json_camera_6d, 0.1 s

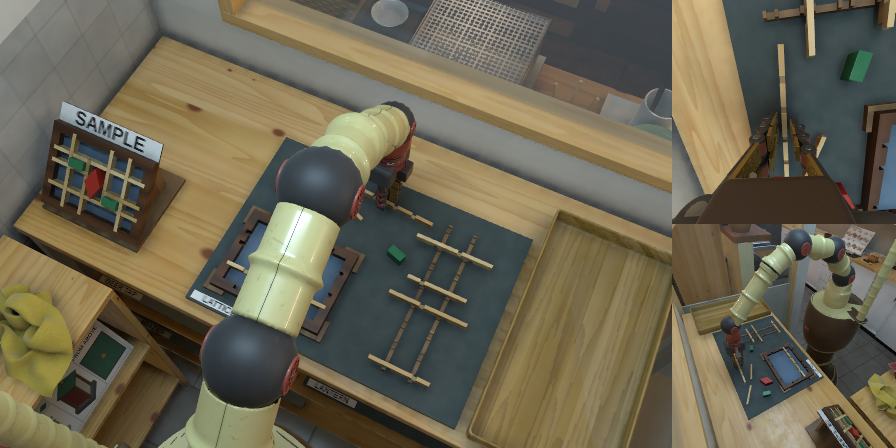R 107 -56 1499, 2 45 89, -51 77 -38, 19. Camera 1352, -2 -45 -89
{"arm": {"position": [0.107, -0.056, 1.499], "rotation": [0.859, 0.450, -0.244, -0.511, 0.773, -0.376], "gripper": 0.019}}

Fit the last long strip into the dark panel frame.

{"arm": {"position": [0.107, -0.055, 1.500], "rotation": [0.859, 0.450, -0.244, -0.511, 0.772, -0.377], "gripper": 0.000}}
